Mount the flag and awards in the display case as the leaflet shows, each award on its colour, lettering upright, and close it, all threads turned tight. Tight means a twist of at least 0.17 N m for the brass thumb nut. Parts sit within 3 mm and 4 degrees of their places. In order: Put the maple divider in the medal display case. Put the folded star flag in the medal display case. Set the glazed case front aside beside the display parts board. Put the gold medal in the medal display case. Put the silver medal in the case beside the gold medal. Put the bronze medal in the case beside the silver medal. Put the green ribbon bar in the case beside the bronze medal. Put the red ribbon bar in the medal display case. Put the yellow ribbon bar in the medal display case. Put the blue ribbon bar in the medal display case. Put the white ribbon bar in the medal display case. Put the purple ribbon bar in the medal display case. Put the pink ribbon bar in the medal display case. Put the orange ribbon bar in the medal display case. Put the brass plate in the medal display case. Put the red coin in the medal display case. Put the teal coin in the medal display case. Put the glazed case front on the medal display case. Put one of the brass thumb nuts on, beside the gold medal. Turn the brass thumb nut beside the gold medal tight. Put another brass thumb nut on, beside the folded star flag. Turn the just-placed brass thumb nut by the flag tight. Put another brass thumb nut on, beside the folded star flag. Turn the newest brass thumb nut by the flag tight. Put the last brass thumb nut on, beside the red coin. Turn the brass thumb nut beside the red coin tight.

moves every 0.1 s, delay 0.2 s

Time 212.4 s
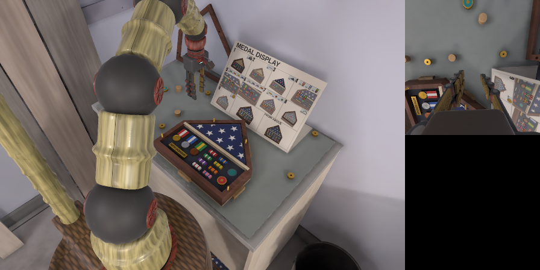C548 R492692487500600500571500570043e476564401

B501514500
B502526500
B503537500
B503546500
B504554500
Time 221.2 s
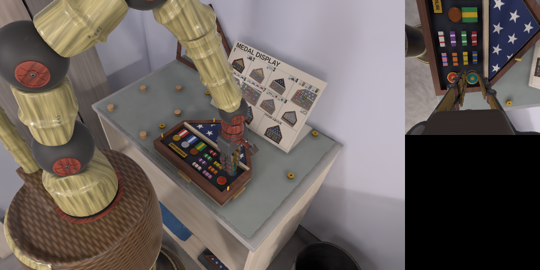C548 R523701398506600507570491571032e473542373

hold
hold
hold
hold
hold
hold
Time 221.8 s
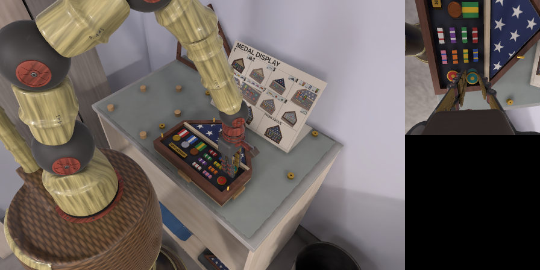C548 R524703396507600507570491571032e474542373

hold
R498498501
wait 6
R498500501
R498503502
R498506502
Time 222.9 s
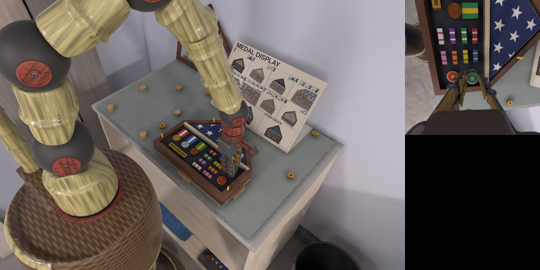C548 R523703397506600507570491571032e474542373

R499507500
R499505499
R498503499
R498501499
R498501499
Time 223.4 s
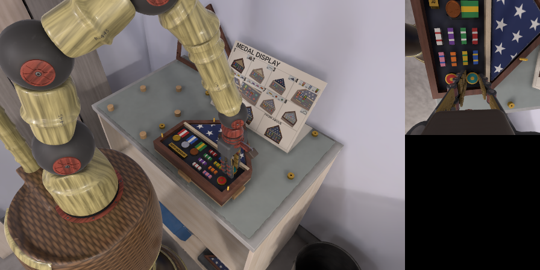C548 R523706398506600507570491571032e476544374

R498500498
R498501498
hold
hold
hold
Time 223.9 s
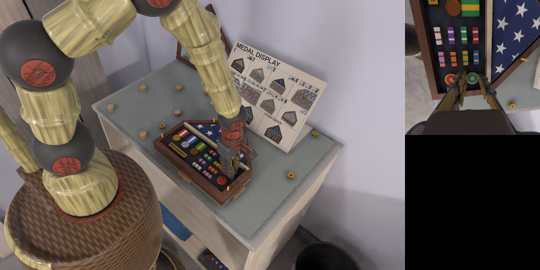C548 R523707397507600507570490571032e476545374

R497499499500500500510
R497499499500500500508
hold
hold
hold
hold
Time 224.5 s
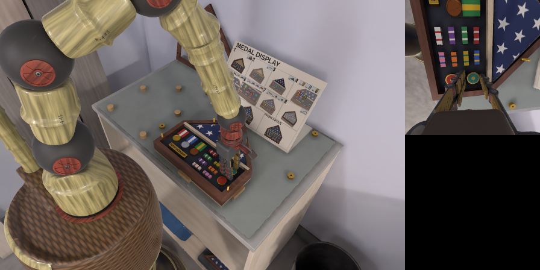C548 R523707397507599507570490571038e476545374

R499496500
R499490499
R497482502499500501500
R491475506498500502500
R485472511497499503540
R482473514496498503500
